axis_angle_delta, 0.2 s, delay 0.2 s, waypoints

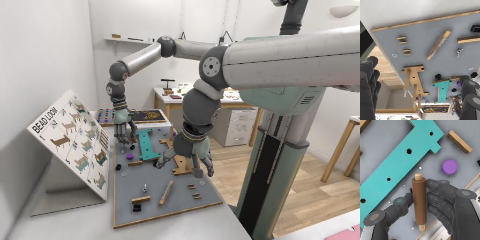R 593 -254 61, -19 24 -95, 77 63 0, 17, tips 0 -18 145, 23 17 146, 0 17 147, -23 16 147. L 499 104 148, -15 -38 -91, 93 -36 0, 126, tips 0 76 145, 23 -74 147, 0 -74 147, -23 -74 147. Camera 720 466 456, -43 -82 -37, -90 43 9

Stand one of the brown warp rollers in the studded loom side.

right position: 0.0 0.0 0.8; rotation: -0.55 -0.74 -0.39 0.4; gripper: 0.3; thumb: 0.0 0.8 -0.3; index: 0.0 -0.4 -0.1; middle: 0.0 -0.4 -0.2; ring: 0.0 -0.4 -0.2
left position: 0.0 -0.1 0.0; rotation: 0.33 -0.72 0.61 0.2
